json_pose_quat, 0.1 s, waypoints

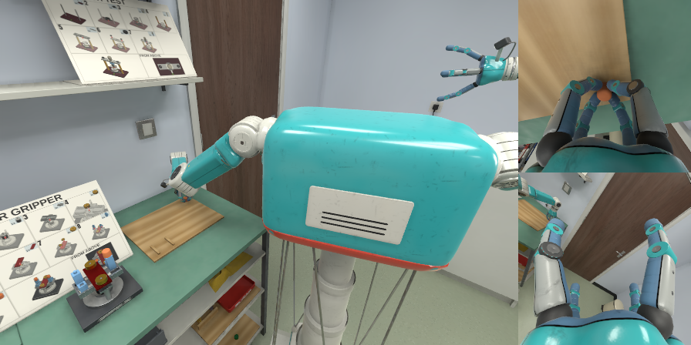R 364 -235 619, 31 94 -14, 94 -33 -8, 126, tips 0 -73 123, 72 0 123, 0 72 123, -72 0 123. L 264 719 24, 0 0 -100, -16 99 0, 15, tips 0 14 123, 14 0 123, 0 -15 123, -15 0 123. Base. Camera -559 65 668, 85 28 -45, 31 -95 1
{"right": {"position": [0.364, -0.235, 0.619], "rotation": [0.405, -0.629, -0.416, -0.517], "gripper": 0.126, "thumb": [0.000, -0.073, 0.123], "index": [0.072, 0.000, 0.123], "middle": [0.000, 0.072, 0.123], "ring": [-0.072, 0.000, 0.123]}, "left": {"position": [0.264, 0.719, 0.024], "rotation": [0.001, -0.081, 0.997, 0.001], "gripper": 0.015, "thumb": [0.000, 0.014, 0.123], "index": [0.014, 0.000, 0.123], "middle": [0.000, -0.015, 0.123], "ring": [-0.015, 0.000, 0.123]}, "base": [0.000, 0.000, 0.000]}

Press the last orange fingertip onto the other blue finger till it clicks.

{"right": {"rotation": [0.405, -0.629, -0.417, -0.517]}, "left": {"position": [0.264, 0.719, 0.025], "rotation": [0.001, -0.086, 0.996, 0.001], "gripper": 0.000, "thumb": [0.000, 0.001, 0.116], "index": [-0.006, 0.000, 0.112], "middle": [0.000, 0.004, 0.112], "ring": [0.003, 0.000, 0.113]}, "base": [0.000, 0.000, 0.001]}
